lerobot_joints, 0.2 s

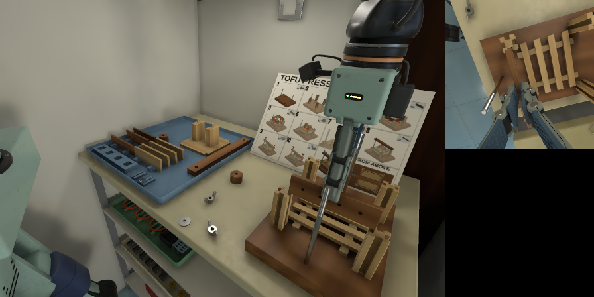R joints 8 39 -23 89 16 55 33, 532 -226 169, 0 -1 -100, 93 36 0, 7. Torso joints 405. Base. Camera 232 -384 382, 45 77 -46, 87 -49 2
{"j1.pos": 8.4, "j2.pos": 39.1, "j3.pos": -22.5, "j4.pos": 88.7, "j5.pos": 16.4, "j6.pos": 55.2, "j7.pos": 33.3, "grip.pos": 5, "t1.pos": 405.1, "forward.pos": 0.0, "left.pos": 0.0, "turn_left.pos": 0.0}

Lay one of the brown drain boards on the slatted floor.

{"j1.pos": 8.4, "j2.pos": 39.4, "j3.pos": -22.4, "j4.pos": 88.9, "j5.pos": 16.6, "j6.pos": 54.6, "j7.pos": 33.2, "grip.pos": 0, "t1.pos": 405.1, "forward.pos": -0.1, "left.pos": -0.2, "turn_left.pos": 0.0}
